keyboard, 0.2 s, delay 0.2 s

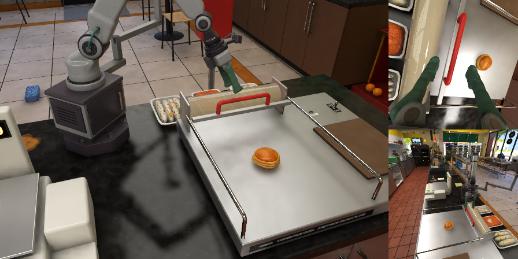R 119 477 925, 43 90 -4, 31 -19 -93, 55. Camera 707, 0 58 82, 100 0 0

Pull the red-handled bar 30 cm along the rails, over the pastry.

> d10 f20 s2 x11
